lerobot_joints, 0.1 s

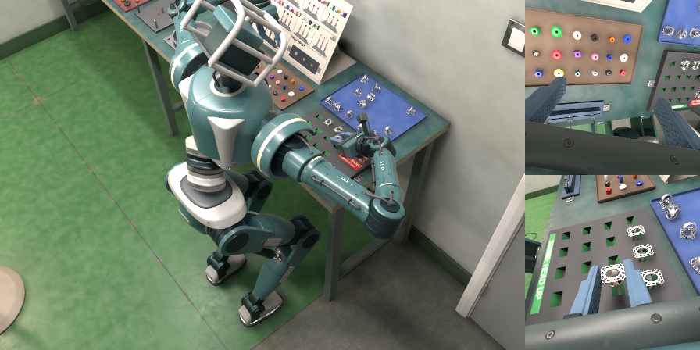R joints 72 85 -92 130 -43 43 -79, 308 -157 62, 0 87 -49, 100 0 0, 28. L joints 83 68 -54 118 -66 101 -130, 360 243 197, -1 -33 -94, -10 -94 33, 110. Torso joints 265. Base. Camera -522 -972 1343, 34 52 -78, 79 -61 -7
{"right_j1.pos": 71.6, "right_j2.pos": 84.7, "right_j3.pos": -92.0, "right_j4.pos": 129.6, "right_j5.pos": -42.7, "right_j6.pos": 42.5, "right_j7.pos": -79.1, "right_grip.pos": 26, "left_j1.pos": 82.9, "left_j2.pos": 67.7, "left_j3.pos": -54.5, "left_j4.pos": 117.8, "left_j5.pos": -65.6, "left_j6.pos": 101.2, "left_j7.pos": -129.7, "left_grip.pos": 100, "t1.pos": 264.7, "forward.pos": 0.0, "left.pos": 0.0, "turn_left.pos": 0.0}

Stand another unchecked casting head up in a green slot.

{"right_j1.pos": 71.0, "right_j2.pos": 84.4, "right_j3.pos": -92.4, "right_j4.pos": 129.2, "right_j5.pos": -42.8, "right_j6.pos": 42.1, "right_j7.pos": -79.8, "right_grip.pos": 21, "left_j1.pos": 82.9, "left_j2.pos": 67.7, "left_j3.pos": -54.5, "left_j4.pos": 117.8, "left_j5.pos": -65.6, "left_j6.pos": 101.2, "left_j7.pos": -129.7, "left_grip.pos": 100, "t1.pos": 264.6, "forward.pos": -0.2, "left.pos": -0.2, "turn_left.pos": 0.0}
